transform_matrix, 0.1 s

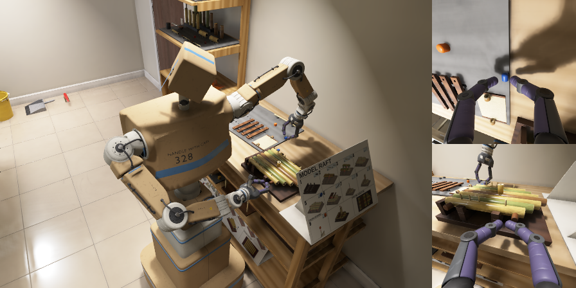R 237 273 54, -14 96 -25, 99 14 0, 3, tips 0 -10 146, 0 10 147. L 32 671 36, -28 -11 -96, 96 0 -28, 21, tips 0 19 146, 0 -18 146. Base. Camera 864 -504 1010, -63 49 -60, 62 79 1
right matrix: -0.036 0.990 -0.138 0.237 0.242 0.142 0.960 0.273 0.970 0.001 -0.245 0.054; gripper: 0.003; thumb: 0.000 -0.010 0.146; index: 0.000 0.010 0.147
left matrix: -0.027 0.961 -0.277 0.032 0.994 -0.002 -0.106 0.671 -0.103 -0.278 -0.955 0.036; gripper: 0.021; thumb: 0.000 0.019 0.146; index: 0.000 -0.018 0.146
base: 0.000 0.000 0.000

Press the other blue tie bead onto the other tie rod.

right matrix: -0.036 0.990 -0.138 0.237 0.242 0.142 0.960 0.272 0.970 0.001 -0.245 0.054
left matrix: -0.026 0.961 -0.275 0.032 0.995 -0.003 -0.104 0.671 -0.101 -0.277 -0.956 0.030; thumb: 0.000 0.019 0.147
